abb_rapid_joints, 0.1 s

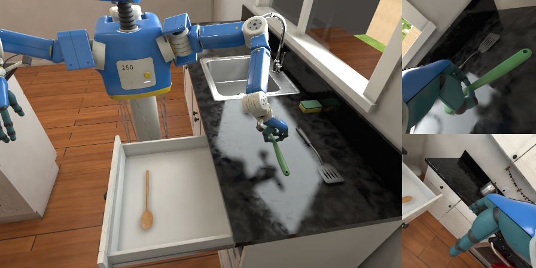R joints 23 111 -4 117 98 -66 34, 490 -367 1218, 0 0 -100, 100 0 0, 96, tips 15 -12 123, 21 106 124, 4 106 125. L joints 86 84 -105 99 67 -80 122, 541 491 981, -1 0 -100, -11 -99 0, 4, tips 18 -33 106, 18 -59 108, 6 -45 63. Torso joints 655. Base. Camera 1181 9 1681, -72 20 -66, 26 96 0
T_ROB_R: MoveAbsJ [23.4,110.9,-3.6,116.8,97.9,-65.9,33.9], vmax, fine, tool0;
T_ROB_R: g_MoveTo 96.0;
T_ROB_R: Set_thumb [15.1,-11.9,123.1];
T_ROB_R: Set_index [21.2,105.6,124.3];
T_ROB_R: Set_middle [4.1,106.2,125.3];
T_ROB_L: MoveAbsJ [85.9,83.6,-105.2,98.9,66.8,-80.2,122.4], vmax, fine, tool0;
T_ROB_L: g_MoveTo 3.8;
T_ROB_L: Set_thumb [17.8,-32.8,106.4];
T_ROB_L: Set_index [18.3,-58.6,108.4];
T_ROB_L: Set_middle [6.4,-44.7,62.8];
Set_torso [654.9];
Set_base [0.0,0.0,0.0];

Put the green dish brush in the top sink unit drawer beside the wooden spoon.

T_ROB_R: MoveAbsJ [23.3,111.3,-3.8,116.8,98.2,-65.4,33.7], vmax, fine, tool0;
T_ROB_L: MoveAbsJ [86.4,81.9,-104.2,102.0,67.0,-83.1,126.2], vmax, fine, tool0;
T_ROB_L: g_MoveTo 0.0;
T_ROB_L: Set_thumb [17.7,-36.4,103.9];
T_ROB_L: Set_index [19.5,-52.3,105.3];
T_ROB_L: Set_middle [6.4,-44.8,62.8];
